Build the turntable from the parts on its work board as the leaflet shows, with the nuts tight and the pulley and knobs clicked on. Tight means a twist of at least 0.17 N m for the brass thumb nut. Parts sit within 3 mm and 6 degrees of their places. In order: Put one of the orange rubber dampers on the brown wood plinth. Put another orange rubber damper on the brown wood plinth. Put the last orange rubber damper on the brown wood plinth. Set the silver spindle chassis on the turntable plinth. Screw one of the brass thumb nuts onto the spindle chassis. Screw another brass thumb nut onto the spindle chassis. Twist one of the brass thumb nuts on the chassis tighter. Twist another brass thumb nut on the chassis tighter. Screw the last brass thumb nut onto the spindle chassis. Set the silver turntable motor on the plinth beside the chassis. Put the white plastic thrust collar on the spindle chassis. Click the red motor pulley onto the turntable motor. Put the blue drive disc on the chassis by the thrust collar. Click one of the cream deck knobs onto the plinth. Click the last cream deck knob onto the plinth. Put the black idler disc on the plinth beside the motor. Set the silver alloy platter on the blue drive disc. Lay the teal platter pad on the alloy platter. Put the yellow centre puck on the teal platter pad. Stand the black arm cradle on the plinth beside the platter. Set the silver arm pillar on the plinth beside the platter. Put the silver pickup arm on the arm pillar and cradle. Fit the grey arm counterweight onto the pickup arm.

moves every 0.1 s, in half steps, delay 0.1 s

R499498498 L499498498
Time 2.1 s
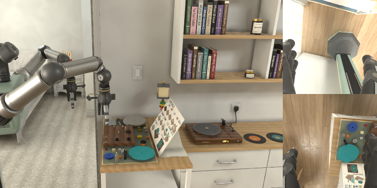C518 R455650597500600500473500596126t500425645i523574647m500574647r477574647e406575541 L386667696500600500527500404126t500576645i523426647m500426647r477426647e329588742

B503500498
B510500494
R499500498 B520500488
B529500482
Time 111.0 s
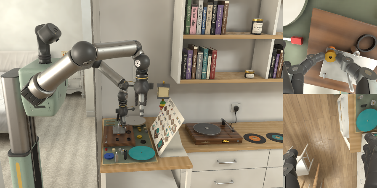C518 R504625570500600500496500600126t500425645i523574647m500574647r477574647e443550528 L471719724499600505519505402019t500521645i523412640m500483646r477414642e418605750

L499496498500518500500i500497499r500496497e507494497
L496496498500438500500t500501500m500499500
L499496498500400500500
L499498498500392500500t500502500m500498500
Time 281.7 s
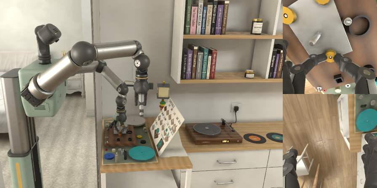C518 R504625570500600500496500600126t500425645i523574647m500574647r477574647e443550528 L467720698496600502592505462010t500516643i523417643m500488645r477417642e427612743

L497502500500506500500r500504502
L497502500500530500500i500502501m500527486
L499502498500548500500e512494490
L497502500500536500500t500483493
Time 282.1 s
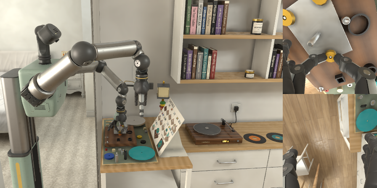C518 R504625570500600500496500600126t500425645i523574647m500574647r477574647e443550528 L467720698496600502589505454010t500516643i523421645m500488645r477421644e427611743

L497502500t500484493
Lm500526486
Lm500526487
hold
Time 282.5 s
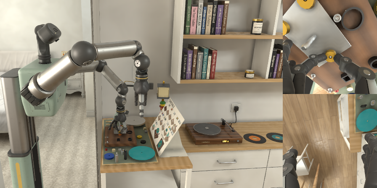C518 R504625570500600500496500600126t500425645i523574647m500574647r477574647e443550528 L467720698496600503580505441010t500516643i523422645m500488645r477422645e428610743

Lm500526486
Lt500484494i500499499m500525487r500499500
Lt500491497i500491495m500515493r500492496
Lt500502500i500483490m500499499r500483491
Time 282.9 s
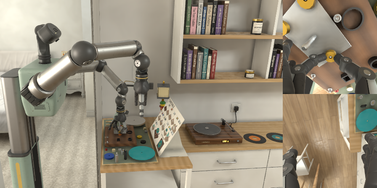C518 R504625570500600500496500600126t500425645i523574647m500574647r477574647e443550528 L467720698496600503580504441011t500517643i523422645m500488645r477422645e428610743

Lt500509502i500482489m500489501r500479486
Lt500509502i500487491m500489501r500485490
Li500490492r500492493
Lt500503501i500493494r500496496
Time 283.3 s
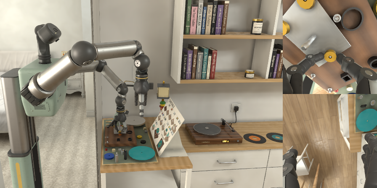C518 R504625570500600500496500600126t500425645i523574647m500574647r477574647e443550528 L467720698496600503580505441025t500523645i523405635m500480646r477403634e428610743

Lt500501500r500497497
Lr500498498
Lm500500501
hold
Lm500501500
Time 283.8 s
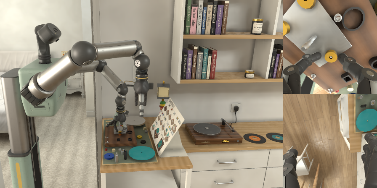C518 R504625570500600500496500600126t500425645i523574647m500574647r477574647e443550528 L467720698496600503580505440032t500525645i523398629m500475647r477398629e428611743

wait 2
L499498498500498500500
L498496497500490500500
L499494498500456500500
L499496498502422499500
L497498500502404499500
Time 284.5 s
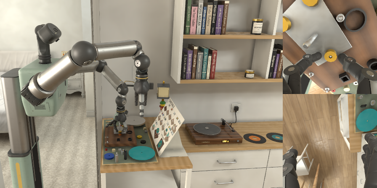C518 R504625570500600500496500600126t500425645i523574647m500574647r477574647e443550528 L467720698495600502588505452031t500525645i523398629m500476646r477398629e428611743

L499500506500400500500
L499502508500400500500e491508505
L498502504500400500500
L497502500500400500500
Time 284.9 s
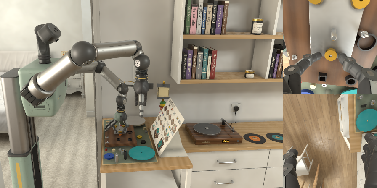C518 R504625570500600500497500600126t500425645i523574647m500574647r477574647e443549528 L468719697496600499597505523031t500525645i523398629m500476646r477398629e425613745

L494500499500400500500
L495502497498398501500e491510505
L498504497498406501500
L496504498500442500500
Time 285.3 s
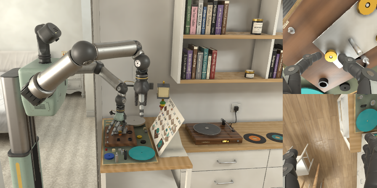C518 R504625570500600500496500600126t500425645i523574647m500574647r477574647e443549528 L468719697498600496555504583031t500525645i523398629m500476646r477398629e422615746

L494504499500480500500
hold
hold
L496504498498502501500t500499500m500501500
